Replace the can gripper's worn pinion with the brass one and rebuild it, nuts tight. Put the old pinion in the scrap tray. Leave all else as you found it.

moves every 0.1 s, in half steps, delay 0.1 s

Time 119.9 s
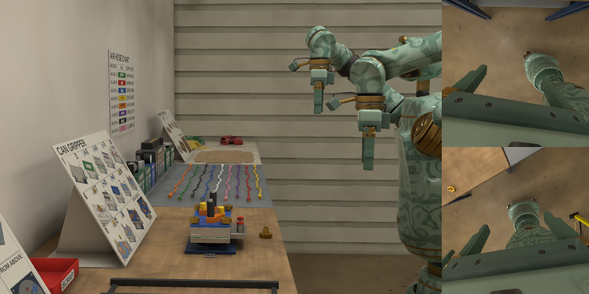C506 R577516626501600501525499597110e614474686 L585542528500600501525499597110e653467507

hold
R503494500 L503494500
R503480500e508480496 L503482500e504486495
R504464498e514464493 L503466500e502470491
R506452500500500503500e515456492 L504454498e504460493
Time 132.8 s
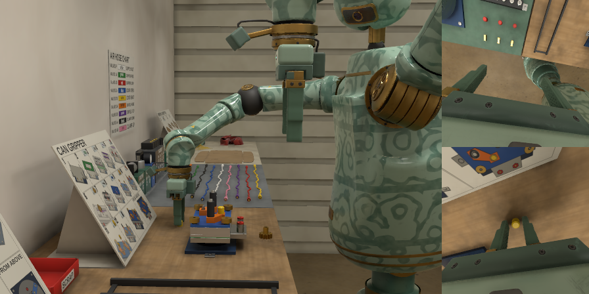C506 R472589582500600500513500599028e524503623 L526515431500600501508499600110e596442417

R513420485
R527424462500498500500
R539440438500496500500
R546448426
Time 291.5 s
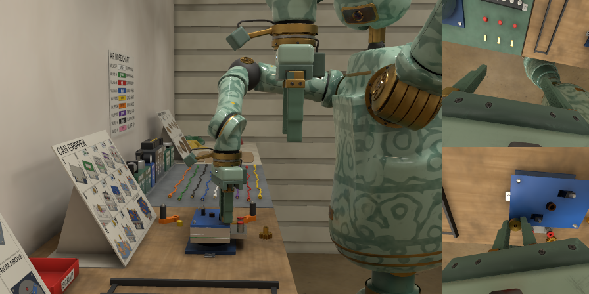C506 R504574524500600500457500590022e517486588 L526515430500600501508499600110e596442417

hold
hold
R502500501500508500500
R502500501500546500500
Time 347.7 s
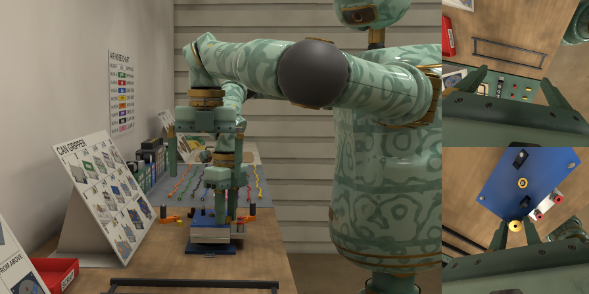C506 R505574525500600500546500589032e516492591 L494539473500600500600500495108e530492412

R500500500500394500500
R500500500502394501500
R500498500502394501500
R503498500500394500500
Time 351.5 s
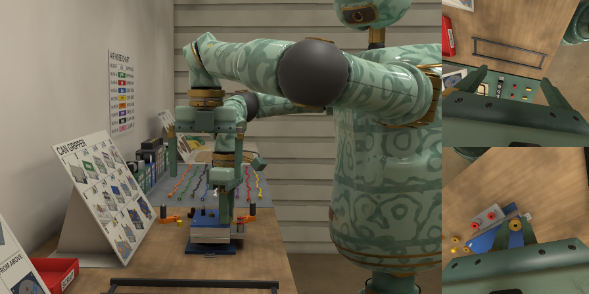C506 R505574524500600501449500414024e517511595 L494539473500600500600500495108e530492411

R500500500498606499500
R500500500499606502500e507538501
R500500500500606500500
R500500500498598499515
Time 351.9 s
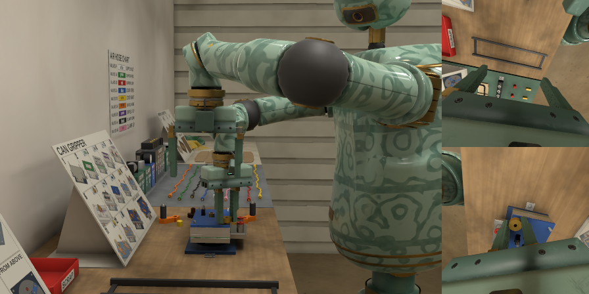C506 R505574524500600501402500478024e518519595 L494539473500600500600500495108e530492411

R500500500499560502508
R500500500500520500500
hold
R501500498500492500500
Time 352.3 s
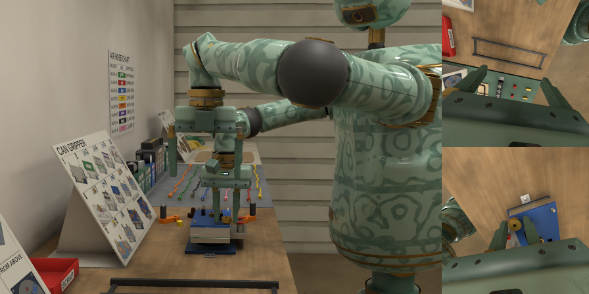C506 R504574524500600500401500516032e519521595 L494538474500600500600500495108e530492412

R503500500500454500500
R502498501500414500500
R500498500500398500500
R501498498500394500500
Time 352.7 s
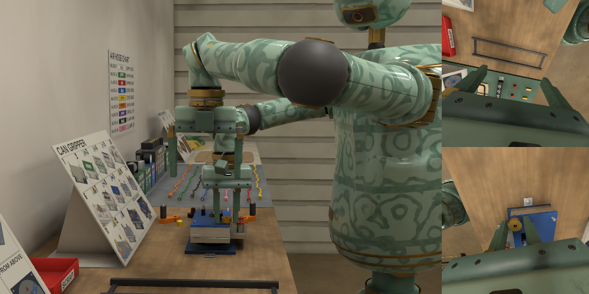C506 R504574524500600500404500472032e518516595 L494539473500600500600500495108e530492412

R503498500500394500500
R502500501500394500500
R502500501500394500500
R500498500500394500500
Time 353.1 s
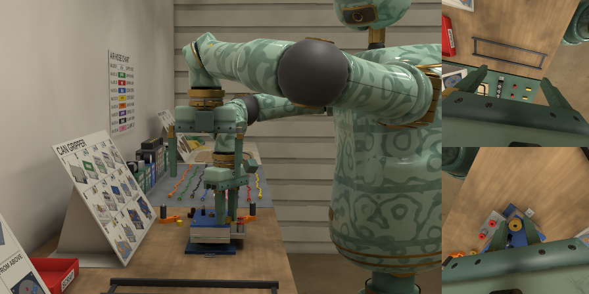C506 R505575524500600500454500411032e517509595 L494539473500600500600500495108e530492412

R500498500500394500500
R502498501500394500500
R502498501500396500500
R502498501500394500500
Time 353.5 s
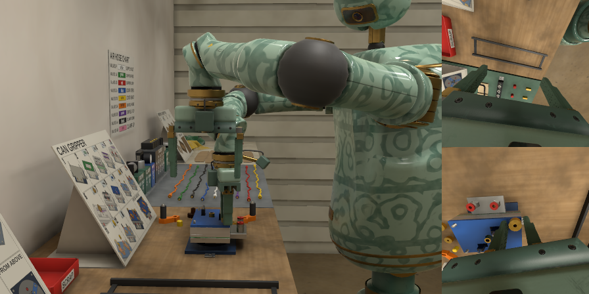C506 R505575524500600500533500406032e516503594 L494539473500600500600500495108e530492412

R502498501500394500500
R502500501500394500500
R500500500500394500500
R500498500500394500500e500486497
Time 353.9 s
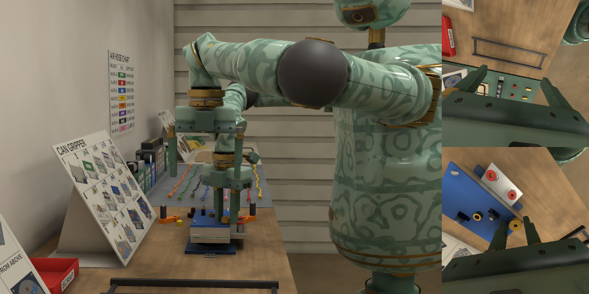C506 R505575525500600500591500459032e516498593 L494539473500600500600500495108e530492412

R500498500500396500500
R502498501500394500500
R500498500500394500500
R502500501500394500500
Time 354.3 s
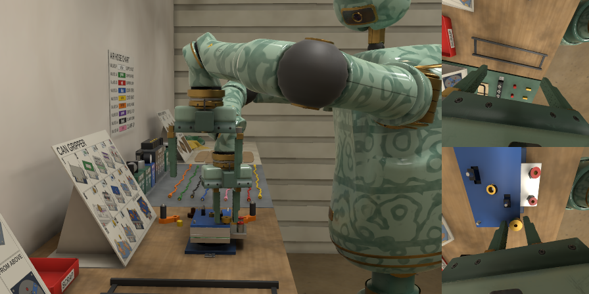C506 R505575525500600500593500537032e516495592 L494538473500600500600500495108e530492412

R502498501500394500500
R500498500500394500500
R500498500502394501500
R501500498502394501500
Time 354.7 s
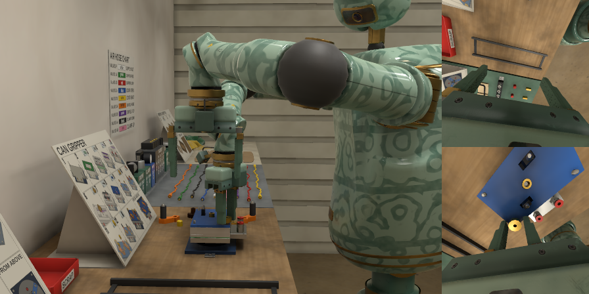C506 R504574525500600500537500593032e516491590 L494539473500600500600500495108e530492412

R501500498500394500500
R500500500500394500500
R500498500500394500500
R502498501502402501500
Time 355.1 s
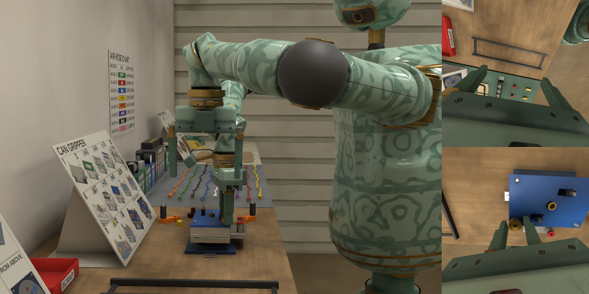C506 R504575525500600500458500591032e517488589 L494539473500600500600500495108e530492412

R500498500502440501500
R501500498500478500500
hold
R502500501500502500468
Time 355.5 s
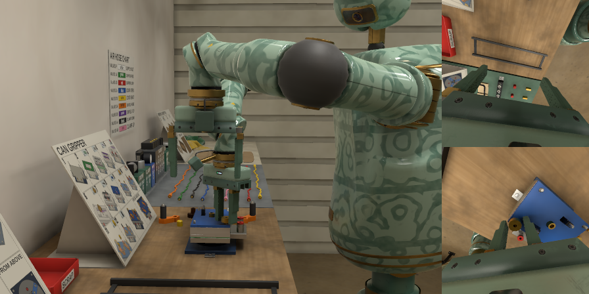C506 R504575525500600500427500569032e517488588 L494539473500600500600500495108e530492412

R502498501500502500500
hold
hold
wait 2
R502498501500546500500
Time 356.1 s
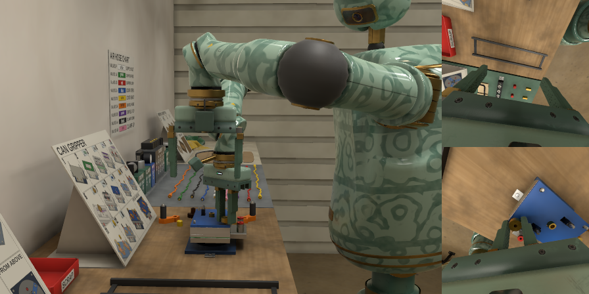C506 R505575525500600500428500569024e517488588 L494539473500600500600500495108e530492411

R500498503500590500500
R500498503498604499500
R500498503498606499500
R500498503498606499500e498518512
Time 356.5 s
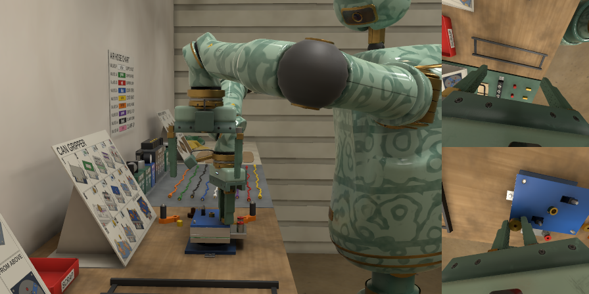C506 R505575525500600500483500599024e516489589 L494539473500600500600500495108e530492411

R502498501498606499500
R502498501498606499500
R502498501497606500500
R502498501497606500500
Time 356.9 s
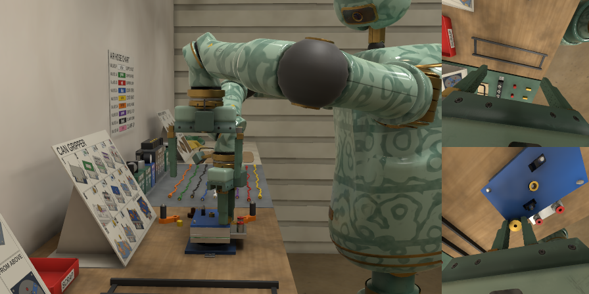C506 R505575525500600500560499580024e516493591 L494539473500600500600500495108e530492412

R502498501500606500500
R502498501500606500500
R502498501500606500500
R500498500500606500500
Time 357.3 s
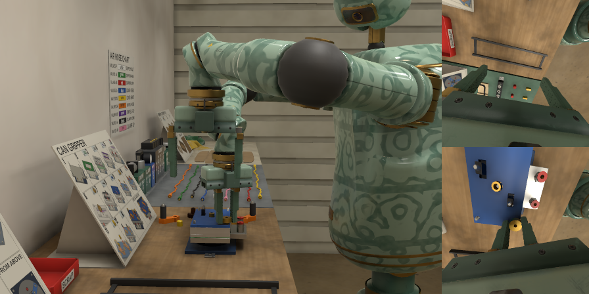C506 R505575525500600500599500512024e516496592 L494539473500600500600500495108e530492412

R500498500497606500500
R500498500497606500500e499528510
R500498500500606500500
R500498500500606500500
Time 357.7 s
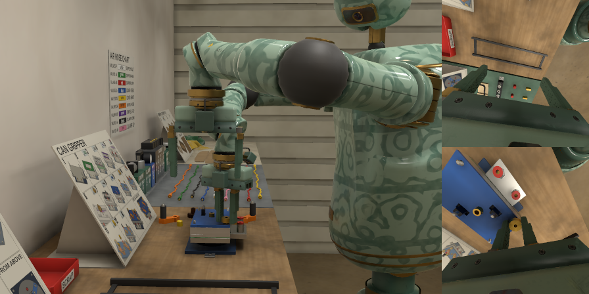C506 R505575525500600500577500436024e516502594 L494539473500600500600500496108e530492412

R500498500498608499500
R500498500498606499500
R500498500498606499500
R500498500498606499500
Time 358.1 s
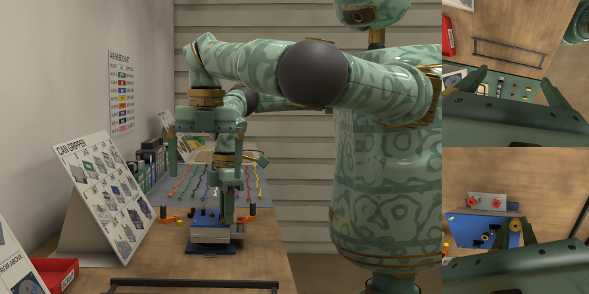C506 R505575524500600500507500400024e516507594 L494538473500600500600500495108e530492411

R500498500500606500500
R500498500499606502500
R500498500499606502500
R499498502500606500500
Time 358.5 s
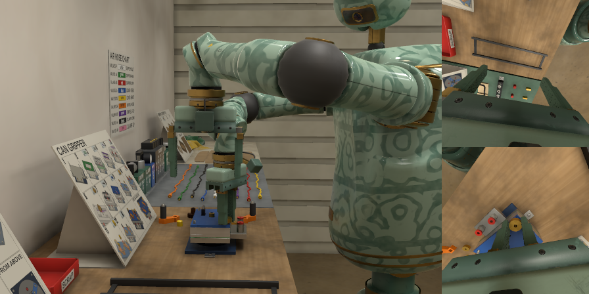C506 R505575524500600500432500426024e517512595 L494539473500600500600500496108e530492411

R499498502498606499500e506536502
R499498502497606500500
R499498502500598500514
R499498502500560500508
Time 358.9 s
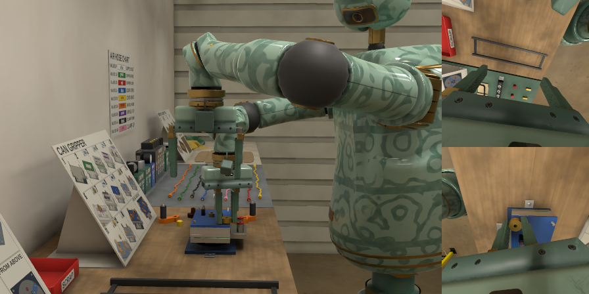C506 R505575524500600500400500497025e518519595 L494539473500600500600500496108e530492411

R503500500500520500500
hold
R503500500500492500500
R503500500500454500500
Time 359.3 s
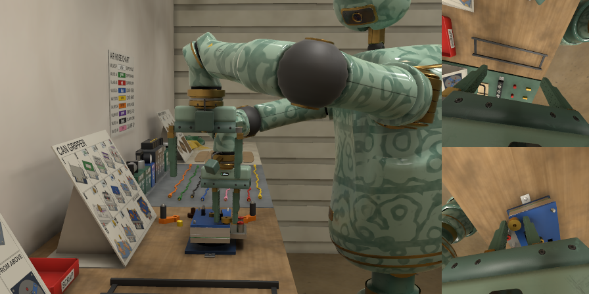C506 R504575524500600500401500515032e518520595 L494539473500600500600500495108e530492412

R500500500500414500500
R500498500500398500500
R501498498500394500500
R503498500500394500500
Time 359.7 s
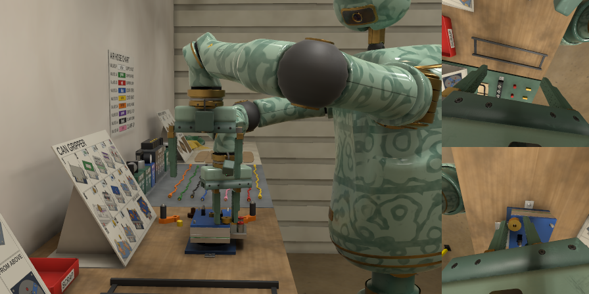C506 R504575524500600500411500454032e517514595 L494539473500600500600500495108e530492412

R502498501500394500500
R502498501500394500500
R500498500500394500500
R500500500500394500500
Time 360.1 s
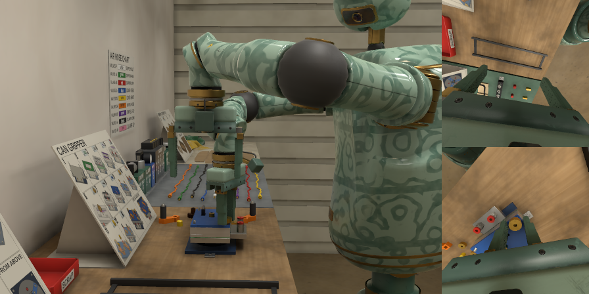C506 R505575524500600500473501404032e516507594 L494539473500600500600500495108e530492412

R502500501499394502500
R502498501499396502500
R502498501500394500500
R502498501500394500500
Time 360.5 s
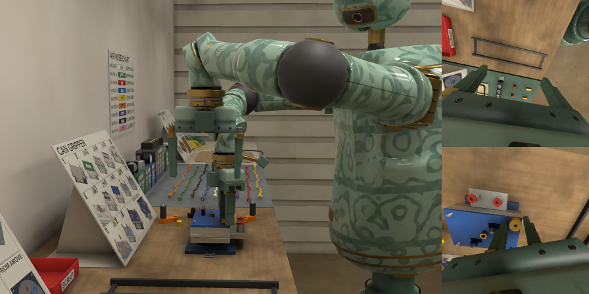C506 R505575524500600500551500414032e516502594 L494539474500600500600500495108e530492412

R500498500502394501500
R500498500502394501500
R500498500500394500500e501488498
R502498501500394500500
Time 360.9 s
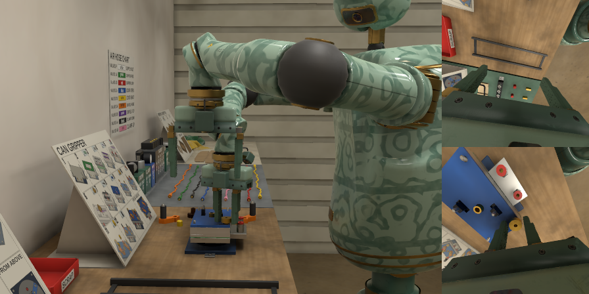C506 R505575525500600500597500478032e516497592 L494539473500600500600500495108e530492412

R500500503500394500500
R502500501500394500500
R500498500500394500500
R500498500502396501500
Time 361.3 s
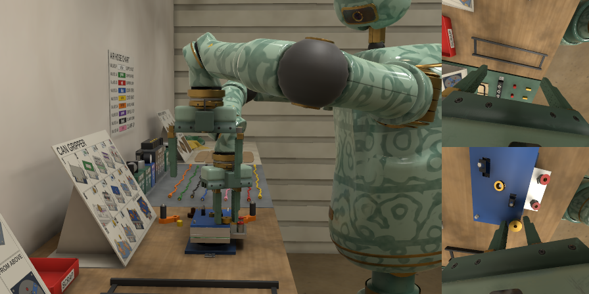C506 R505575525500600500583500556032e516493591 L494539473500600500600500495108e530492412

R500498500502396501500
R500500500500394500500
R501500498500394500500
R501498498502394501500
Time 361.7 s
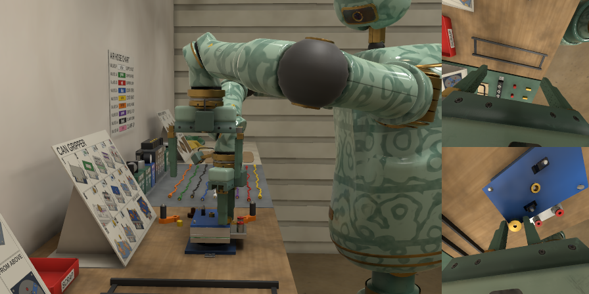C506 R504575525500600500518500598032e516490590 L494539473500600500600500495108e530492412

R502498501502394501500
R500500500500394500500
R500500500501402498500
R500498500502440501500
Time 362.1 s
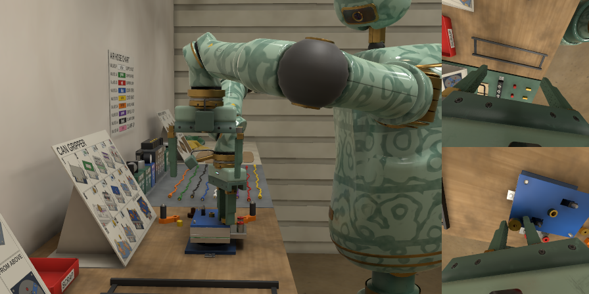C506 R504575525500600500441500581032e517488588 L494538473500600500600500495108e530492412

R503498500500478500500
R503498500500496500500
R500500500500502500468
R500500500
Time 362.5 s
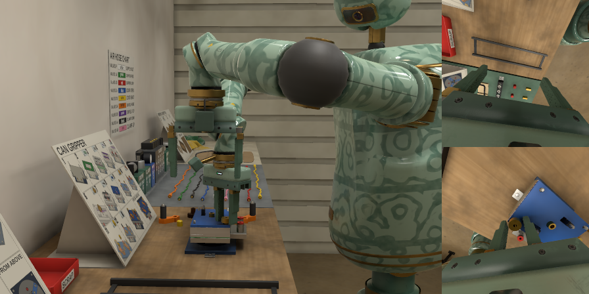C506 R504575525500600500428500569032e517487588 L494538473500600500600500495108e530492412

hold
hold
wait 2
R499500502500542500500
R500500503500586500500
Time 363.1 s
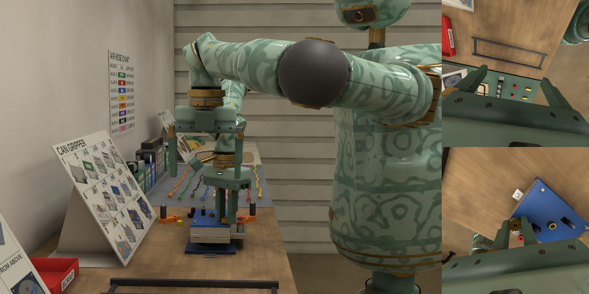C506 R505575525500600500437500578024e517488588 L494538473500600500600500495108e530492412

R500500503500600500500
R500500503500602500500e498514509
R500500503498602499500
R500500503498602499500
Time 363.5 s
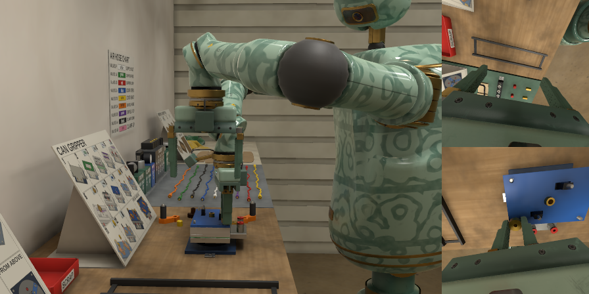C506 R505575525500600500509500600024e516490590 L494539473500600500600500496108e530492411

R500500503498602499500
R500500503500602500500
R500500503500602500500
R500500503500602500500
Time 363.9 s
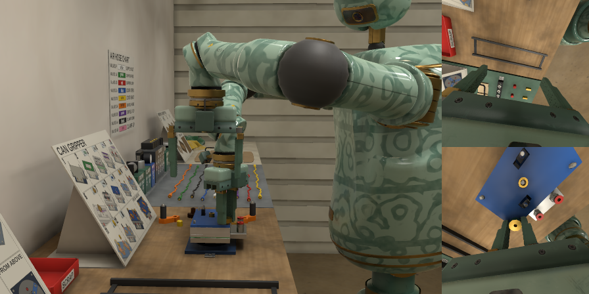C506 R505575525500600500576500565024e516493591 L494538473500600500600500495108e530492411

R500500503498600499500
R502500501498600499500
R502500501500602500500
R500500500500602500500e499524507
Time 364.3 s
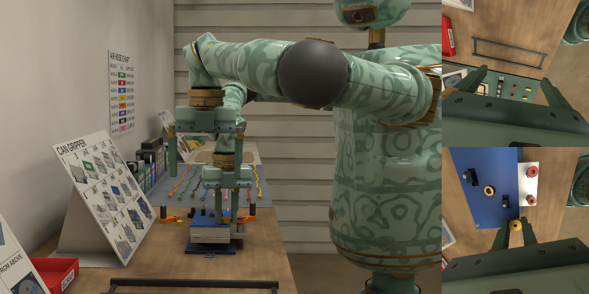C506 R505575525500600500600500493024e516496592 L494539473500600500600500495108e530492412

R500500500500600500500
R500500500500600500500
R500500500500600500500
R500500500498602499500
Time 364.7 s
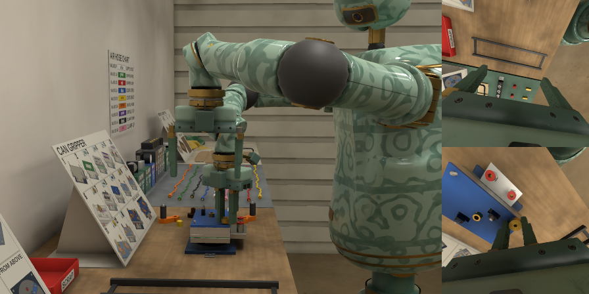C506 R505575525500600501567500426024e516501593 L494538473500600500600500495108e530492412

R500500500498600499500
R500500500498596499500
R500500500500576500500
R500500500499552502500
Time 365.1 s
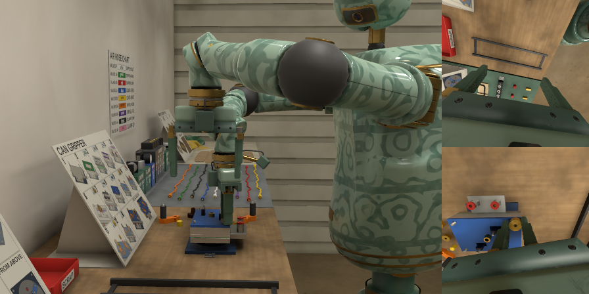C506 R505575524500600501505501400024e516505594 L494538473500600500600500495108e530492412

R500500500499542502500
R500500500500538500500
R500500500498528499500
R500500500498518499500
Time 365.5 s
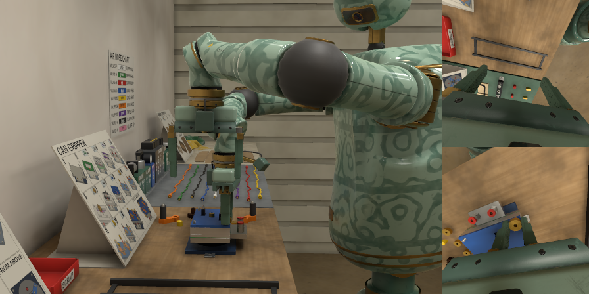C506 R505575524500600500478500402024e516507594 L494538473500600500600500495108e530492412

R500500500500514500500
R500500500499514502500
R500500500499514502500
R500500500500516500500
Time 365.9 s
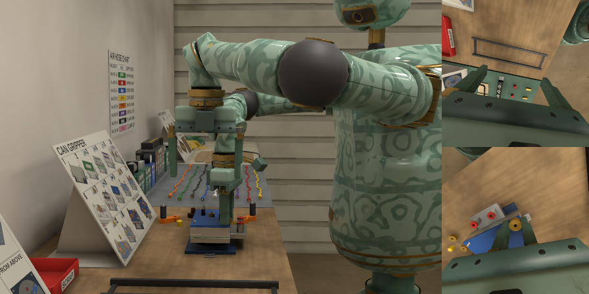C506 R505575524500600500469500405024e516508595 L494539473500600500600500495108e530492412

R500500500500516500500
R500500500500496500500
hold
hold
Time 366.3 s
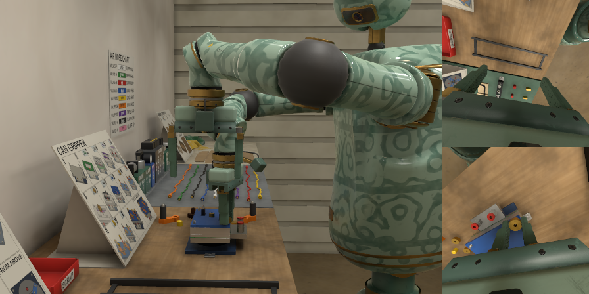C506 R505575524500600500467500406024e516508595 L494538473500600500600500495108e530492412

hold
hold
R502500501500498500515
R502500501500498500509
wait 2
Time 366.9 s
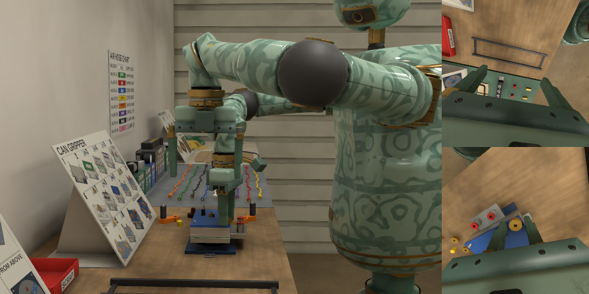C506 R505575524500600500468500405033e516508595 L494539473500600500600500495108e530492412

R501498498500488500500
R501498498500454500500
R503498500500424500500
R502498501500414500500
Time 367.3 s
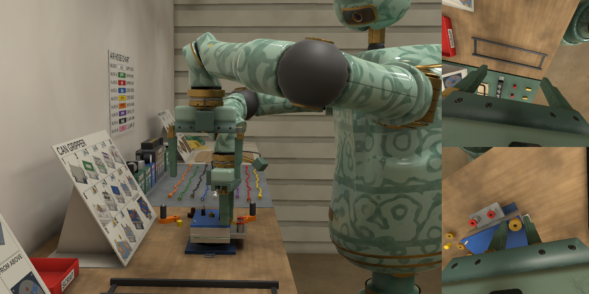C506 R505575524501600500491500400033e516505594 L494539473500600500600500495108e530492412

R502498501500412500500
R502500501500410500500
R500498500499410502500
R500498500499410502500
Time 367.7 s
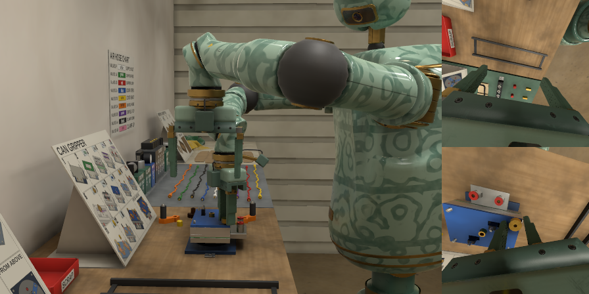C506 R505575525501600500555500417033e516501593 L494539473500600500600500495108e530492412

R502494501500422500500
R503476500500452500500
R502458504500476500500
R496446517500478500500
